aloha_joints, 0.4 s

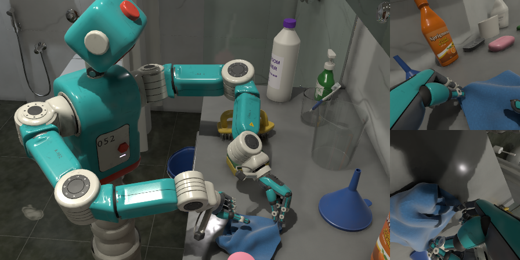R joints 84 10 -78 70 -85 56 40, 428 101 28, 65 62 -44, -72 31 -63, 34, tips 10 1 82, 10 61 82, 4 29 49, -7 27 43, -15 26 39. L joints 108 50 -117 100 32 -44 122, 482 157 37, 42 -39 -82, -85 -48 -20, 0, tips 10 -28 83, 10 -37 84, 4 -30 42, -7 -28 37, -14 -28 34. Torso joints 321. Camera 789 -336 654, -62 53 -58, 65 76 1
[1.878, 0.874, -2.039, 1.748, 0.557, -0.763, 2.137, 0.00, 0.010, -0.028, 0.083, 0.010, -0.037, 0.084, 0.004, -0.030, 0.042, -0.007, -0.028, 0.037, -0.014, -0.028, 0.034, 1.464, 0.172, -1.358, 1.221, -1.477, 0.979, 0.697, 0.53, 0.010, 0.001, 0.082, 0.010, 0.061, 0.082, 0.004, 0.029, 0.049, -0.007, 0.027, 0.043, -0.015, 0.026, 0.039, 0.321]

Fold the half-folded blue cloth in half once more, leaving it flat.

[1.879, 0.872, -2.040, 1.732, 0.565, -0.751, 2.127, 0.00, 0.012, -0.049, 0.074, 0.014, -0.017, 0.075, 0.004, -0.030, 0.042, -0.007, -0.028, 0.037, -0.014, -0.027, 0.034, 1.462, 0.171, -1.360, 1.220, -1.480, 0.978, 0.696, 0.59, 0.010, 0.001, 0.082, 0.012, 0.069, 0.081, 0.004, 0.029, 0.049, -0.007, 0.027, 0.043, -0.014, 0.026, 0.038, 0.321]
